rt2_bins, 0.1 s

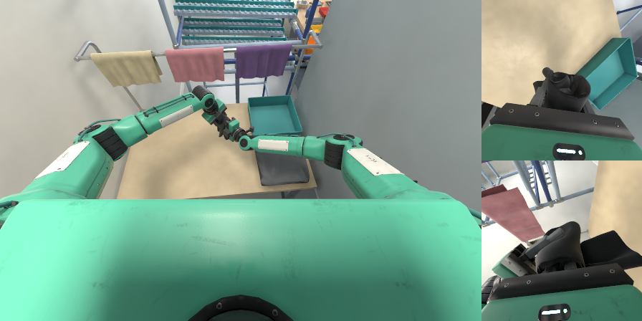R 692 105 265, 73 68 -7, -13 3 -99, 10. L 693 99 253, 23 -25 -94, 64 -69 34, 51. Base. Head 0 62. Camera 122 1 900, 47 0 -89, 0 -100 0

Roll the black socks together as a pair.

0 128 128 128 128 128 128 230 128 128 128 128 128 128 141 128 128 128 128 128
